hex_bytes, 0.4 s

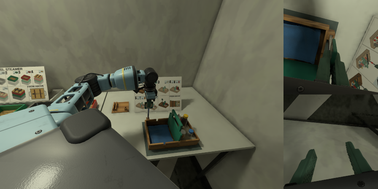R 529 344 -195, 8 100 3, -43 1 90, 55. L 46 415 472, 0 100 0, -12 0 99, 5. Base. Head 40 35. Camera 608, 0 57 82, 100 0 0

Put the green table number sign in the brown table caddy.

80080080080080080080E7FF80288A800800800FFF800800800800800
